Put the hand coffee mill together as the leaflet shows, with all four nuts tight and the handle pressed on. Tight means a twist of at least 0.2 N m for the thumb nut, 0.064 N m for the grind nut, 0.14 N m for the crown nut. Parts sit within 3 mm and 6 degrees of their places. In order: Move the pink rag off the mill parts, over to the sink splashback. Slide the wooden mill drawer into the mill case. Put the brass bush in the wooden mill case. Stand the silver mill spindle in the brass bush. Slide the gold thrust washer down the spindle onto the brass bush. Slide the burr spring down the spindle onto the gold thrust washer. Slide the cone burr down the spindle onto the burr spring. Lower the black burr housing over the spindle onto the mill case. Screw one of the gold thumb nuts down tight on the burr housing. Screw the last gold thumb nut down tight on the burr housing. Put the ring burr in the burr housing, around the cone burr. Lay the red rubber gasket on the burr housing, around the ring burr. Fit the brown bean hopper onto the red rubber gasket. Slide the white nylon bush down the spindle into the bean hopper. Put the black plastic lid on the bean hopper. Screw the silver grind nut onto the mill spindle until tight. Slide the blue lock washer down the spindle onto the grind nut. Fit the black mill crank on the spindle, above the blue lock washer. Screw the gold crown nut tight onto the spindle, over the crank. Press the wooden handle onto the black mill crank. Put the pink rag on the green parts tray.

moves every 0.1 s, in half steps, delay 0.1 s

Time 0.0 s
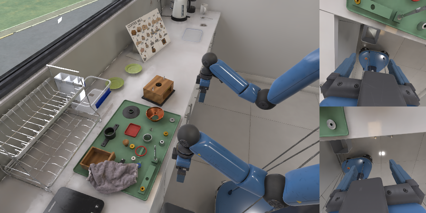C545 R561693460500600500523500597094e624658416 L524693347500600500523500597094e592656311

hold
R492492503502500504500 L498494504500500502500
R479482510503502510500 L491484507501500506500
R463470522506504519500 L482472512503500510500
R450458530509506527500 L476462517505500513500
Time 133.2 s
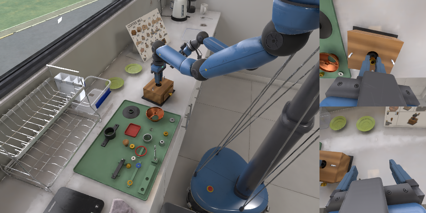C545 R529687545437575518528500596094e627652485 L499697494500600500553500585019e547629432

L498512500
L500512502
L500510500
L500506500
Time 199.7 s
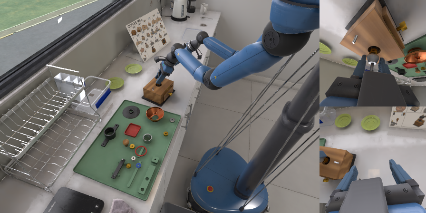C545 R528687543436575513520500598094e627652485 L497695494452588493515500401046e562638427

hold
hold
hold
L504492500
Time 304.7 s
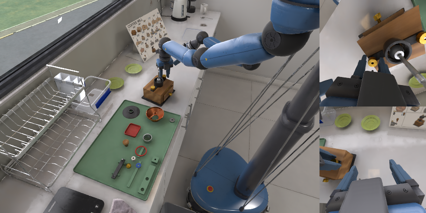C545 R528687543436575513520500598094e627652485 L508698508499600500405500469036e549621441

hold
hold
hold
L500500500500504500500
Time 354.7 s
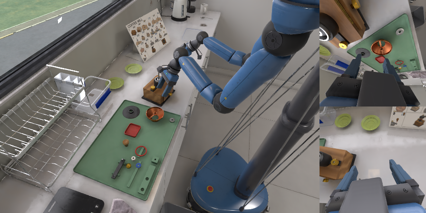C545 R528687543436575513520500598094e627652485 L502686452460590483539500408065e572652399

L470522418500492500500
L467522419500492502503
L467522421500492502500
L467524419498492502500
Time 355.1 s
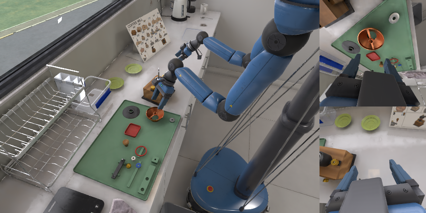C545 R528687543436575513520500598094e627652485 L496690437461590481544500410070e574653393

L469522420498492502500
L470522418500492502500
L470524418500492500500
L470524418498492500503
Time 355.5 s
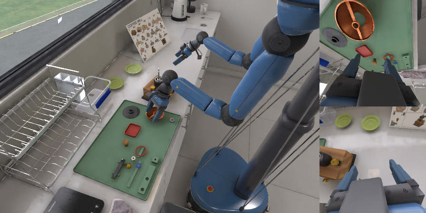C545 R528687543436575513520500598094e627652485 L489695419462590479549500413070e577654387

L467524419498494502500
L469524420500494502500
L471526420500492502500
L473526424498492502500
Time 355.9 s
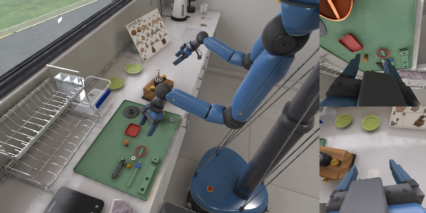C545 R528687543436575513520500598094e627652485 L481702398463590476554500416073e577655384

L481524443
L488522462500498500500
L491524473
L493526477
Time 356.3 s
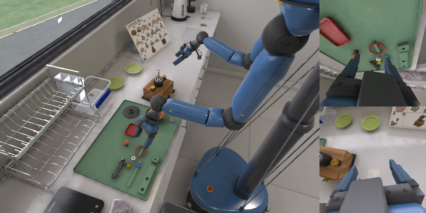C545 R528687543436575513520500598094e627652485 L478707388464590475557500418073e577654383

L496522481
L498514486
L499508492
L500502498
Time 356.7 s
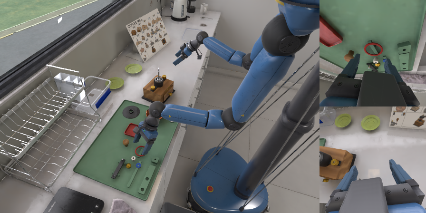C545 R528687543436575513520500598094e627652485 L476711383464590475557500418073e576654383

hold
hold
L500504502
L498510502
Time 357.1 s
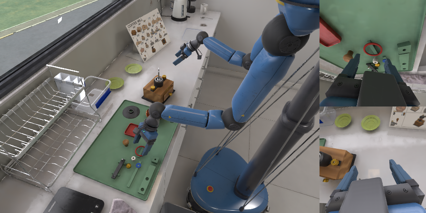C545 R528687543436575513520500598094e627652485 L476712383464590475557500418073e576654383

L498516502500500502500
L498520500
L498522500
L496520502500500500503
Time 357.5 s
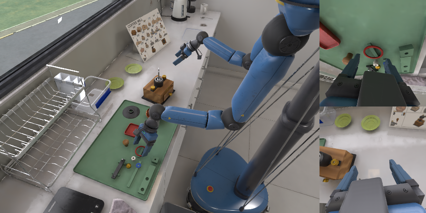C545 R528687543436575513520500598094e627652485 L476715383463589474557500418073e576654383

L498516502
L500510500500500500497
L500506500
L500504500
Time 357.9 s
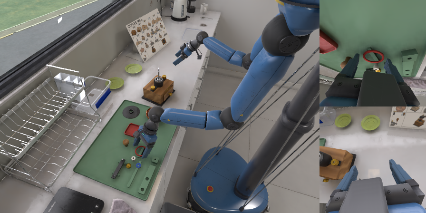C545 R528687543436575513520500598094e627652485 L475719384463589474557500418074e575654383

hold
hold
L502500500500500500460
L502500498500500500460
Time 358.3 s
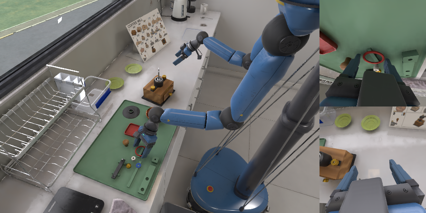C545 R528687543436575513520500598094e627652485 L475719384463589474557500418070e575654383

L500500498500500500460
L500500500500498500490
L500500500500500500490
L500500500500500500490
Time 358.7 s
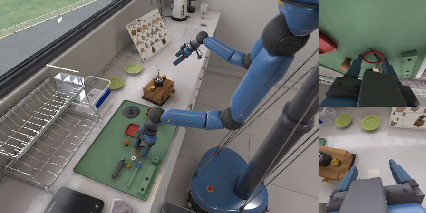C545 R528687543436575513520500598094e627652485 L476719384463589474557500418058e575654383

hold
hold
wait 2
L500494500
L500486500
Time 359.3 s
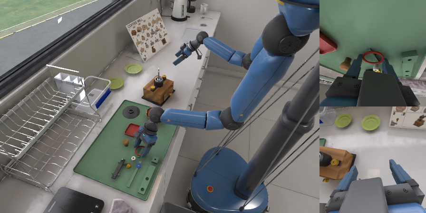C545 R528687543436575513520500598094e627652485 L476719384463589474557500418058e575654383

L500478500
L500472500
L500468500
L500466504
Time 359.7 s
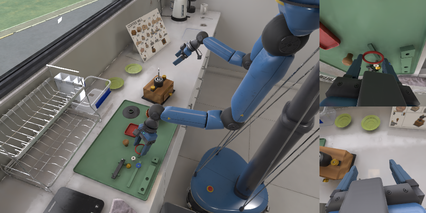C545 R528687543436575513520500598094e627652485 L476714384463589474557500418058e575654383

L500462514500502500500
L502456531500504500500
L506452553500506500500
L506450569500506500500
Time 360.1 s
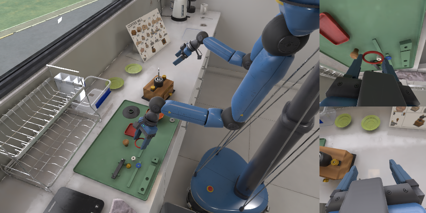C545 R528687543436575513520500598094e627652485 L476705389462589475556500417058e576654383

L509450578500508500500
L510450580500508500500
L510450580500508500500
L508450580500508498500
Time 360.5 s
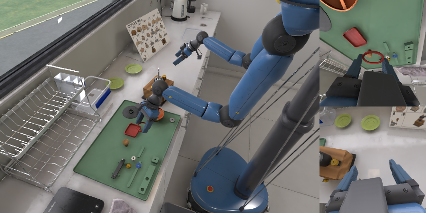C545 R528687543436575513520500598094e627652485 L478694406461589477551500414058e574654386

L509452578500508498500
L509450578500508500500
L511450578500508500500
L510452580500510500500
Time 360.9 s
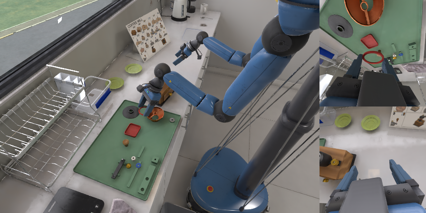C545 R528687543436575513520500598094e627652485 L480683423459589479545500411058e569653392

L510452580500510500500
L512452580502508498500
L512456582502508498500
L510462584500508500500
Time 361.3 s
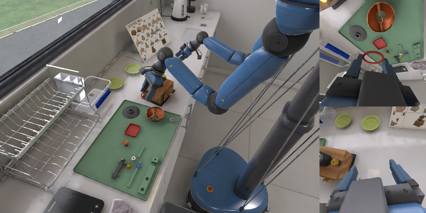C545 R528687543436575513520500598094e627652485 L482673441458589482539500408058e563650400

L514472586500508500500
L517478589500510500500
L519484591500510500500
L519486591500510500500
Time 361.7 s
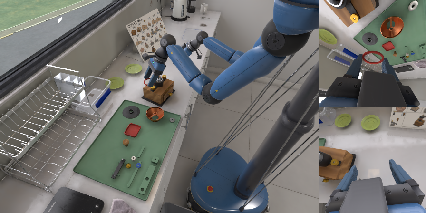C545 R528687543436575513520500598094e627652485 L485667460457589484533499406058e559645411

L519488591502510500500
L519490589502508500500
L521492575502506498500
L523494559500504498500
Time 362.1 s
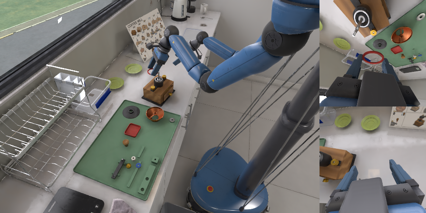C545 R528687543436575513520500598094e627652485 L490665480456589487527499404058e557639423

L524498547500502500500
L527500542
L526504537
L524512535
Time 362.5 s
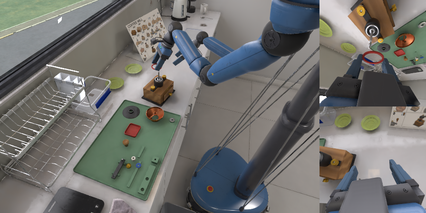C545 R528687543436575513520500598094e627652485 L495665490456589488526499403058e558635430

L513528522
L503540506
L498548498
L497548496
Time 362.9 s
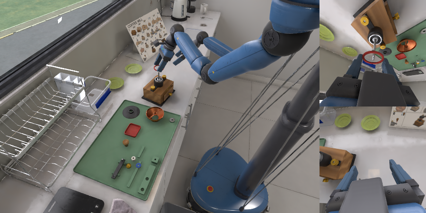C545 R528687543436575513520500598094e627652485 L497672494456589488526499403058e559634432

L498546496
L500546498
L500536500
L500522500
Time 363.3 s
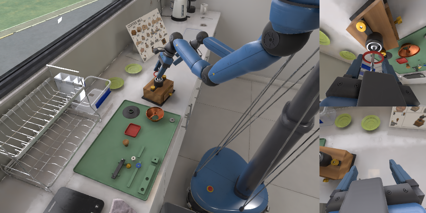C545 R528687543436575513520500598094e627652485 L497682494456589488526499403058e560636430

L500516500
L500518500
L502518498
L502516500
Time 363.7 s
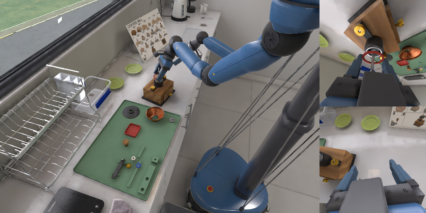C545 R528687543436575513520500598094e627652485 L497686494456589488526499403058e560636430

L500512500
L500506500
L500504500
hold
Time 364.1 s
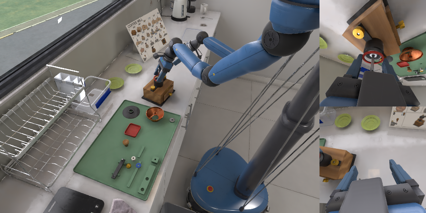C545 R528687543436575513520500598094e627652485 L497689494456589488526499403058e560636430

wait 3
L502500500
hold
L504502500
hold
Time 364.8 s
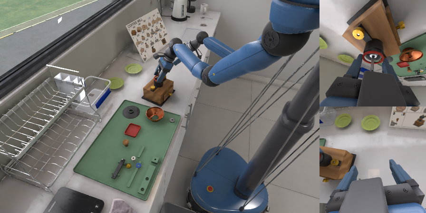C545 R528687543436575513520500598094e627652485 L497689494456589488526500403058e560636430

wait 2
L500500500
L500502500
L500502500
L500502500
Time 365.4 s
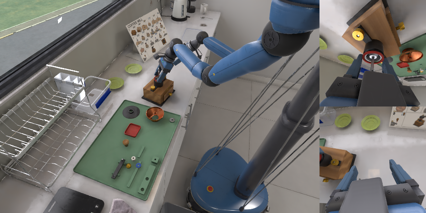C545 R528687543436575513520500598094e627652485 L497690494456589488526499403058e560636430

L500504500
L500504500
L500504500
L500506500
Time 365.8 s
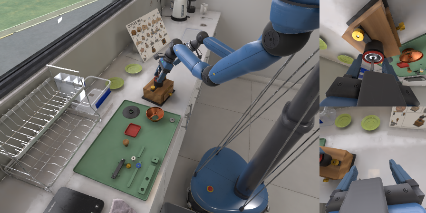C545 R528687543436575513520500598094e627652485 L497690494456589488526499403058e560636430

L500508500
L500510500
L500506500
L500506500
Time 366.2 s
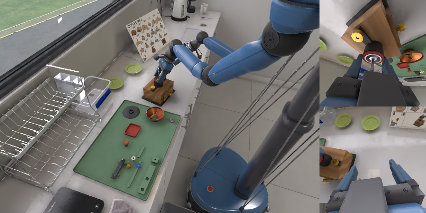C545 R528687543436575513520500598094e627652485 L497691494456589487526499403058e560636430

L500508500
hold
hold
L500506500502500500514
L500504500502500500510
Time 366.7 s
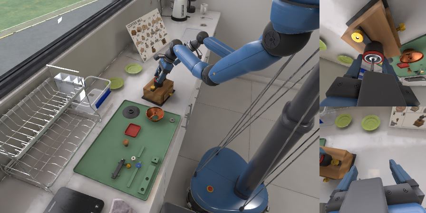C545 R528687543436575513520500598094e627652485 L497691494456589487526499403058e560636431

L500502500
L500500500
hold
hold
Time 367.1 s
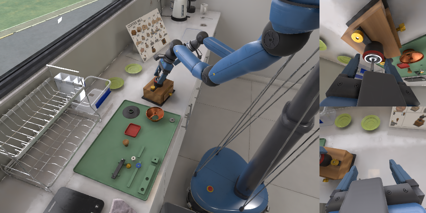C545 R528687543436575513520500598094e627652485 L497691494456589488526500403069e560636430

hold
hold
hold
L508480503
L517460506
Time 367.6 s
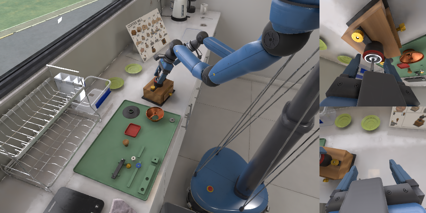C545 R528687543436575513520500598094e627652485 L498691494456589488526500403068e560636430

L531438508
L542426505500500498497
L542430485500496496507
L537444458501492494490
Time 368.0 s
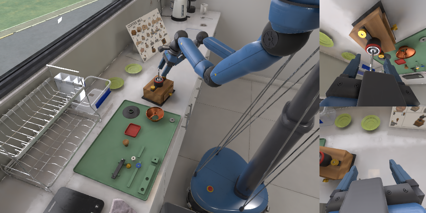C545 R528687543436575513520500598094e627652485 L505677495457589489526501403068e563637430

L529470431503488490500
L519494414504484486500
L509512406504480484489
L499524407506478483491
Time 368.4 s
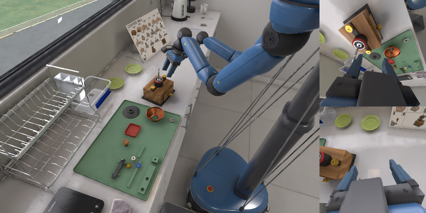C545 R528687543436575513520500598094e627652485 L510671480465593488535501406054e566643422

L486536414508476483500
L473544420510474483496
L465548427512474481500
L460548431512474481495
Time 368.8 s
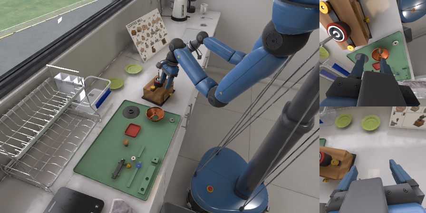C545 R528687543436575513520500598094e627652485 L506681460482598491554502416045e565649407

L458548434512474483500
L459548437512474483497
L465550439510476483500
L470556446508480487500
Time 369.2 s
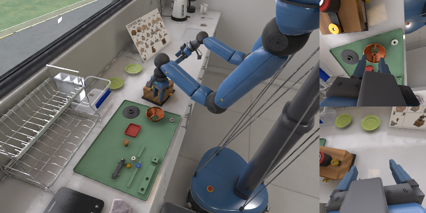C545 R528687543436575513520500598094e627652485 L497692446496600498569501428037e561650400

L480560465505486493500
L494560487504494497500
L498550498
L500536500500500500503
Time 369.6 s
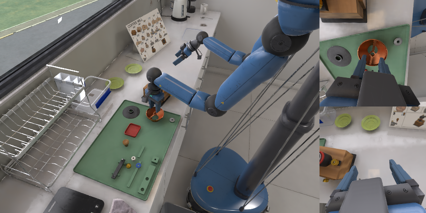C545 R528687543436575513520500598094e627652485 L494704441501600501574500432037e561650397

L500518500
hold
hold
L500498498500500502503
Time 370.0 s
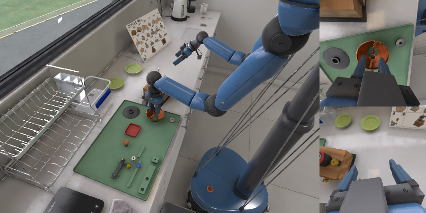C545 R528687543436575513520500598094e627652485 L494707441501600501574500432040e561650397

L500500498500500502496
L500500500500500500500
hold
hold
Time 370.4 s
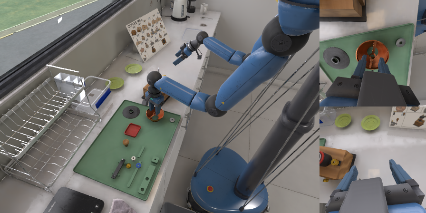C545 R528687543436575513520500598094e627652485 L494707441500600501574500432036e561650397

hold
L502512500
L502526500500500500495
L500530500
L500526500
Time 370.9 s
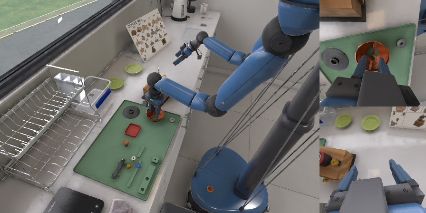C545 R528687543436575513520500598094e627652485 L494710441500600500574500432036e561650397

L500516500500500500505
hold
hold
hold
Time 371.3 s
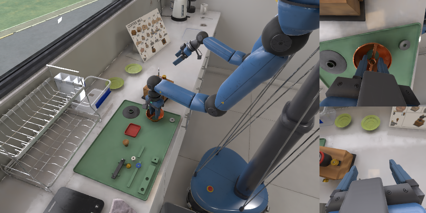C545 R528687543436575513520500598094e627652485 L494714441500600500574500432031e561650397

hold
hold
L500500500500500500469
hold
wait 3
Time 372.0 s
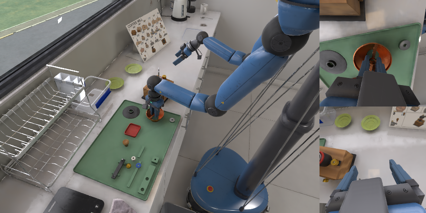C545 R528687543436575513520500598094e627652485 L494714441500600500574500432020e561650397

hold
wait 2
L502484500
L502464500
L502444504502500502500
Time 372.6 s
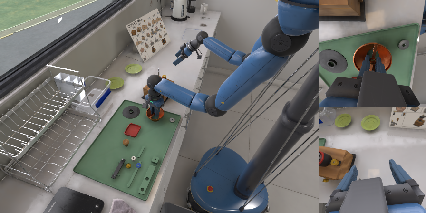C545 R528687543436575513520500598094e627652485 L494712441500600500574500432019e561650397

L501430510504500502500
L501424522505500507500
L500424532507500511500
L503424543509498511500
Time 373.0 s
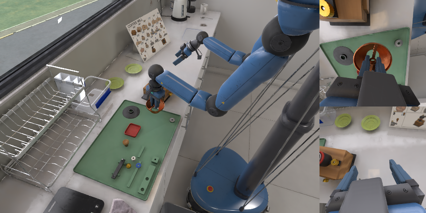C545 R528687543436575513520500598094e627652485 L494694446495600504574507433019e562650398

L502422549511496509500
L502424553509496507500
L501430555509494505500
L501434559509492505500
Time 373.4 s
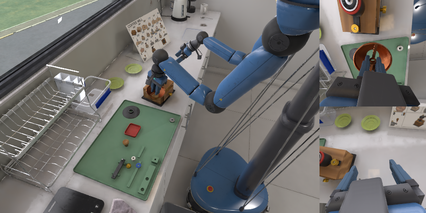C545 R528687543436575513520500598094e627652485 L495680455489599510575515435019e560649401

L502436563508490503500
L502436565508488501500
L502438565508488501500
L504446565506490499500
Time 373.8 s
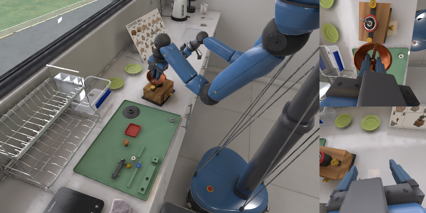C545 R528687543436575513520500598094e627652485 L495666469486598515580521443019e556645409

L506456565502492496500
L510472564498496496500
L515488560497498494500
L517498556495500491500
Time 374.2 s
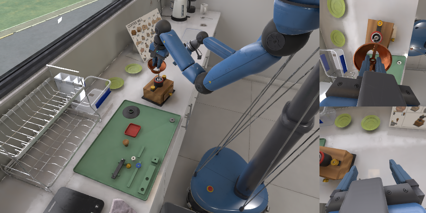C545 R528687543436575513520500598094e627652485 L497658485488598515583518447019e550637422

L518506553491500491500
L510518535487500488500
L500530518484500486500
L497532506487500490500
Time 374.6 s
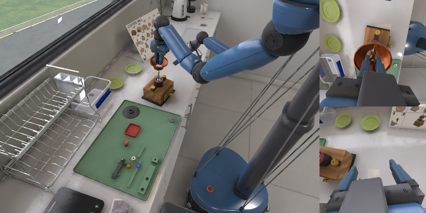C545 R528687543436575513520500598094e627652485 L499661493496600507584507446019e548631429

L498530502493500495500
L500524500
L502514500498500498500
L502506498
